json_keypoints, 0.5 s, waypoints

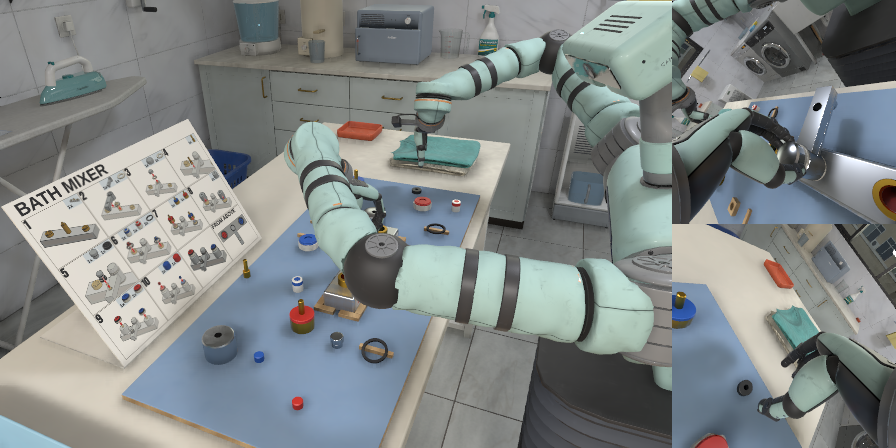R 540 -371 111, 0 0 -100, 31 -95 0, 33, tips 12 8 104, 12 70 106, 5 37 62. L 547 1 112, 0 0 -100, 56 83 0, 26, tips 15 -21 104, 21 -59 105, 5 -61 105. Base. Camera 265 759 587, 36 -79 -50, -92 -40 -3
{"right": {"points": [540.2, -370.9, 231.1, 532.3, -345.9, 111.1, 548.6, -395.9, 111.2], "thumb": [12.2, 8.5, 104.2], "index": [12.2, 70.5, 105.7], "middle": [5.4, 36.7, 62.1]}, "left": {"points": [546.8, 1.6, 231.7, 560.3, 20.2, 111.6, 534.2, -18.1, 111.7], "thumb": [14.6, -20.8, 104.1], "index": [21.1, -58.5, 105.3], "middle": [5.0, -60.9, 104.8]}, "base": [0.0, 0.0, 0.000]}

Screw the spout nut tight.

{"right": {"points": [540.2, -370.7, 231.0, 532.3, -345.7, 111.0, 549.0, -395.8, 111.0], "thumb": [12.3, 8.8, 104.1], "index": [12.3, 70.6, 105.7], "middle": [5.4, 36.8, 60.8]}, "left": {"points": [547.0, 1.2, 231.7, 561.5, 22.2, 111.6, 532.9, -20.1, 111.7], "thumb": [14.7, -18.1, 104.2], "index": [21.4, -61.4, 105.4], "middle": [5.0, -63.8, 105.0]}, "base": [0.1, 0.2, 0.000]}
